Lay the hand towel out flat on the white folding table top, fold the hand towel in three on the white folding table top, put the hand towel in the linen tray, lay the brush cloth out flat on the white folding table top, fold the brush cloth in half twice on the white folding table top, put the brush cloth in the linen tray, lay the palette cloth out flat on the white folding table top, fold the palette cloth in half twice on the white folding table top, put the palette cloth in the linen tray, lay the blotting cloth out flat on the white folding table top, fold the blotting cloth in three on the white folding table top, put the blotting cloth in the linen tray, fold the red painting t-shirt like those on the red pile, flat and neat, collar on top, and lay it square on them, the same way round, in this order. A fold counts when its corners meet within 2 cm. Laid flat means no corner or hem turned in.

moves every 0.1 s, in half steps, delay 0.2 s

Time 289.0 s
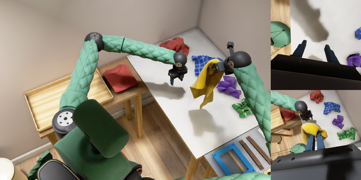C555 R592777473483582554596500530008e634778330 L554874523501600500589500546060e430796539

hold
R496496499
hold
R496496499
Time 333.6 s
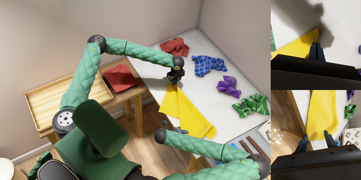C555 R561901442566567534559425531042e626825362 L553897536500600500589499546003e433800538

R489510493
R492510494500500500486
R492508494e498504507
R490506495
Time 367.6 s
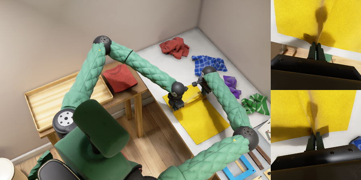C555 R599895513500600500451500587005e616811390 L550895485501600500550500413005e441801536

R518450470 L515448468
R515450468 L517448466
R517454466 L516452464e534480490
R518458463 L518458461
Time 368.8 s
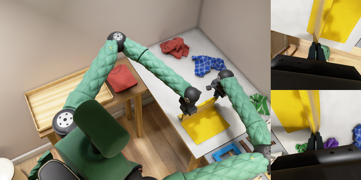C555 R612873492495599509451490587005e629801361 L562873464496600509550510414005e465786528

R518514463520500511500 L516512462520500511500
R518518463520500511500 L516516464520500511500
R517520466520500511500 L515520468520500511500
R515524466520500511500 L514524469518500511500
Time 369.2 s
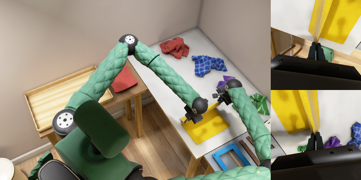C555 R616875484488597522452475584005e633806346 L567875455488597522548525416005e481784520

R514526469517500509500 L514526471516500510500
R512528471516500510500 L515528473515500508500
R513530473516500510500 L513528473517500507500
R513530473515500508500 L511530474517500507500
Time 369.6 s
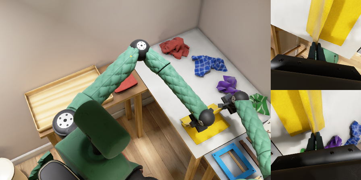C555 R620880477481592535455460580005e634813332 L571881448480592534546539420005e495784510

R511530476515500508500e496532466 L510532472515500508500
R511534476515500508500 L511534476513502509500e555524446
R513534479515500508500 L511534480513502509500
R511534480514500506500 L509532481512500507500
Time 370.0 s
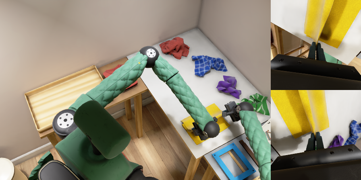C555 R623887471475586544457449575005e633819322 L574888443475586544543551425005e506788500

R507532481512500505500 L507532481512500507500
R503518489507502504500 L503518489
R499504496 L499504496
hold
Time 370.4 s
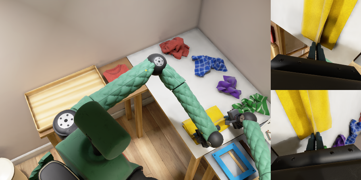C555 R626895467470580552460440570005e632825314 L577895438470580552539560430005e515791490

hold
L498498499502500499500
L498498499
R496496501
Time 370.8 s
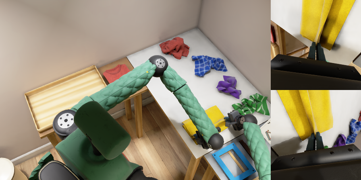C555 R626896466470579553461439569005e632826313 L577896438470579553539561431005e516792489

R494496502
hold
R496496501
hold
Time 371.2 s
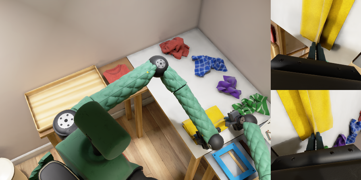C555 R626896466470579553461439569005e632826313 L577896438470579553539561431005e516792489

hold
hold
R498502494 L500500492
R500506487 L502504485
R501508483 L504508480
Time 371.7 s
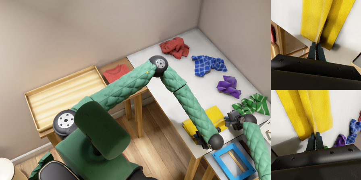C555 R626896467470579553461439569005e632826314 L577896438470579553539561431005e516792489

R501506483 L504508480
R500508487e499506502 L503510482
R501510489 L502512485
R502512491 L502514487
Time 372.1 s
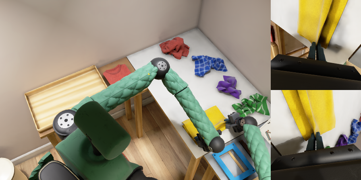C555 R627898464470579553461439569005e632826311 L578898434470579553539561431005e518794486

R502512491 L502514487
R498506494
hold
hold
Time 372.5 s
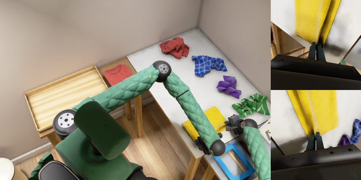C555 R627901462470579553461439569005e631827310 L579902431470579553539561431005e520797483

hold
R498496501
hold
L496498501
hold
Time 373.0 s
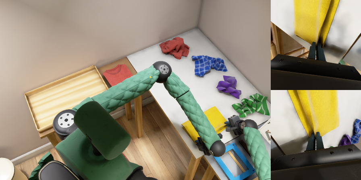C555 R627902461470579553461439569005e631827309 L579902431470579553539561431005e521797483

hold
hold
R498496501500500500514 L498496499500500500515
R498496501500500500512 L498496499500500500512
hold
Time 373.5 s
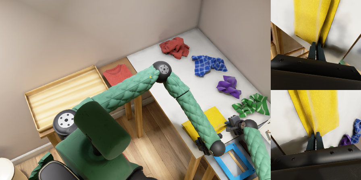C555 R627902461470579553461439569005e631827309 L579902431470579553539561431005e520797483

hold
R496496499
hold
R496496499500500500511 L496498501500500500509
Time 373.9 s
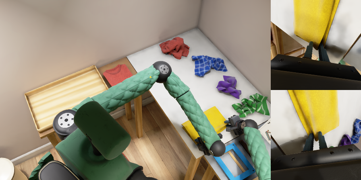C555 R628902461470579553461439569017e631827310 L579902431470579553539561431020e521797483

L496496501
hold
hold
R500492494 L502494493
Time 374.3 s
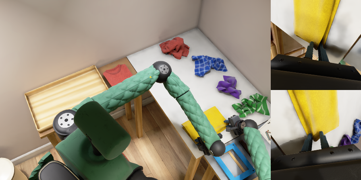C555 R627902461470579553461439569028e631827310 L579902431470579553539561431022e520797484

R507484483 L507486483
R511480476 L511480474
R513478473 L512478471
R513478473 L512480471
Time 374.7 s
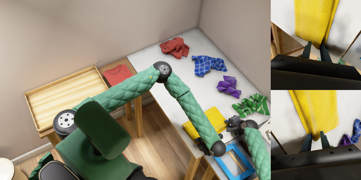C555 R628901460470579553462439569028e631826308 L580901430470579553539561431029e521797482

R511478476 L511480474
R509482481 L508484479
L503490491
hold
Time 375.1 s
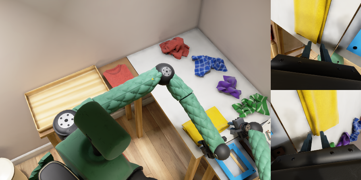C555 R631897454470579553461439569028e631825302 L583897424470579553539561431029e524796478

hold
hold
R500480500489498493507e506484525 L492480502489498493506
R502464501477498486513 L489464503477498486512
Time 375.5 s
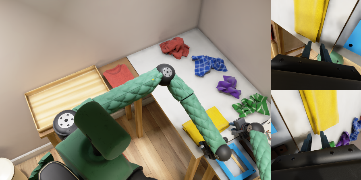C555 R632896453470579553461439569028e631824301 L584896423470579553539561431029e525795477

R503454510472500483500 L484458509472500483500
R503462511472500483509 L480462510472500483509
R508466519472500483500 L474468512473500485500
R510474526472500483513 L467476516473500485513
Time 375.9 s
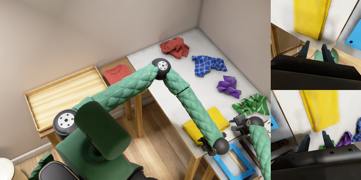C555 R633891454476587542457451576041e633818307 L582891423476587542544549424041e518792487

R509482537475500485500 L452488521473500485500
R509488545475500485514e502480604 L439494527475500485514
R507496552475500485500 L428500530475500487500
R507498557475500485513 L424504531475500487513
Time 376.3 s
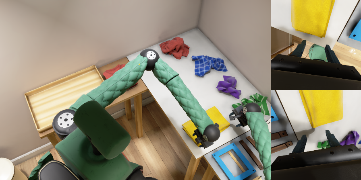C555 R635886459486596525452472583063e634813321 L575886427487596524548528417062e503793503

R509500558475500485500 L422506532475498487500
R510498555477500486500 L427504528477500486500
R507496536486500489500 L453500516485500492500
R501496510494500495500 L482498503
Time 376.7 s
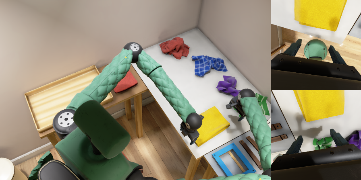C555 R638886471496600506451493587090e633808342 L560887434497600506550507413090e481798520

hold
R499498496
L498498501
hold
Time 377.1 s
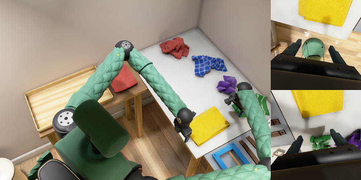C555 R639886475501600499450501587090e632807350 L554887436500600500550499413090e472800525

L495498504
R494496502 L495498504
hold
hold
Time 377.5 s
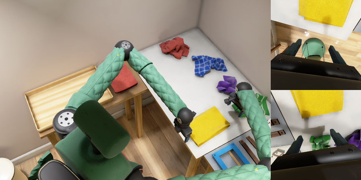C555 R639886476501600499450501587090e632807351 L554888437500600500550500413090e471800525

hold
hold
R487490464500514500503e504498480 L525502515
R476480428500526500496 L553506530
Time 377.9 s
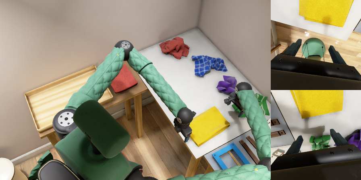C555 R639886476501600500450501587090e632807351 L554888437500600500550500413090e471800525

R477474409500532500500 L563506535
R479474408500534500491 L563506537
R477476409500536500500e507494425 L564508539
R475478411500534500500 L564508539
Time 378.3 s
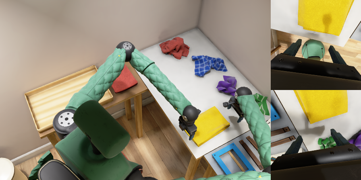C555 R635884464501600500464501593086e634805339 L563889442500600500550500413090e474801524

R476480413500534500500 L564508539
R475482416498534501495 L558510533
R472482421500534500500e497496434 L550510527
R471484425502534499500 L545512524
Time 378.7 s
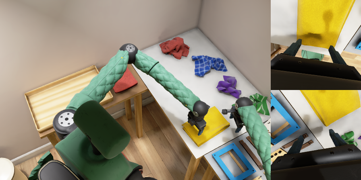C555 R631880445501600500489500599084e635803320 L578891450500600499550500413090e479803521

R468486435505532496500 L532512517
R468490441507532494496 L522514512
R466490443506532492500 L516514510
R465490446506532492497e492498452 L513516509
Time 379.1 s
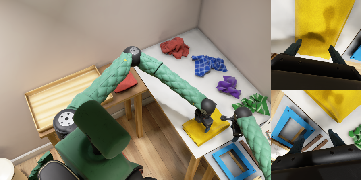C555 R626877430502600502513498599079e634802303 L588894455500600499550500413090e483805518

R463490446506532492500 L511516507e519518486
R466490450506532492500 L510516505
R469490453506532492500 L510512505
R471496459507528494500 L507518504
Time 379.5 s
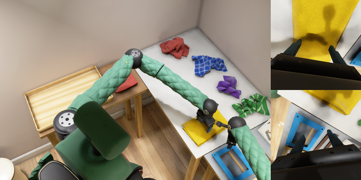C555 R619876418509599506536491593072e631801291 L591899457500600500550500413090e485808517

R477496471505516496500 L506512507
R484498482501506498503 L501510504
R489498491498500501500 L499510502
R493498496 L498508501
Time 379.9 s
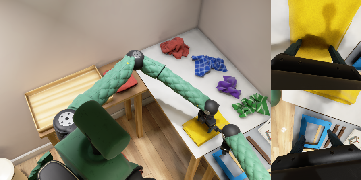C555 R613875409515598508553485584072e629801282 L593902458500600500550500413090e487810516

R495498497500500500495
hold
R498496499
hold
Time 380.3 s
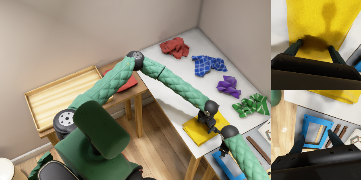C555 R612875408515599507553485584070e629801282 L593904458500600500550500413090e487811516

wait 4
R499496498
hold
hold
hold
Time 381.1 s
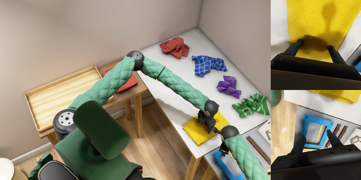C555 R612875408515599508553485584070e629801281 L593904458500600500550500413090e487811516

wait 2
L493500498
L485500492
L478500490
L474500489
L474500489
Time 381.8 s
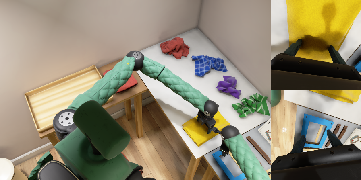C555 R613875408515599508553485584070e629801281 L593904457500600500550500413090e486811516

L475500487
L475500487
L475500487
L475500487
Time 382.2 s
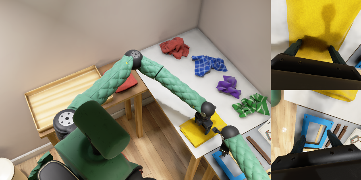C555 R612875408515599508553485584070e629801281 L588904455501600500550500413090e484810517

L473502487
L474500489
L474500489
L476500489
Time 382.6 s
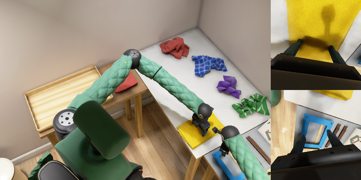C555 R613875408515599508553485584070e629801281 L584904453501600500550500413090e482810519

L475502487
L480500489
L488500493
hold
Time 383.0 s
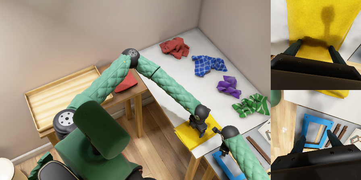C555 R613875408515599508553485584070e629801281 L579904451501600500550500413090e480810520

hold
hold
R474498489505512496500 L496484501500500500490
R448498480510524491500 L497468503500500500490
R437500477513528488500 L497460505500500500490
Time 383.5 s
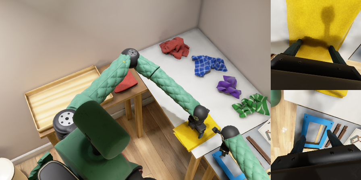C555 R613875408515599508553485584070e629801281 L578904450500600500550500413090e480810520

R441502484514526490500 L500462506500498500479
R441506491514524490500 L503468510500492500500
R440510495512518490500 L505476509500484500497
R444510502510512491500 L506482507500474500500
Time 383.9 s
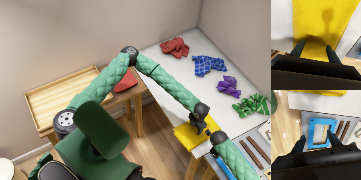C555 R602876404524596512566474571070e628803279 L578897451500600500550500414059e479807521

R446510508510510491500 L506486507500468500500
R447508512510508491500 L507488508500468500500
R448510514510506491500e511520551 L507488510500468500495
R448510516510506491500 L509488508499466498500
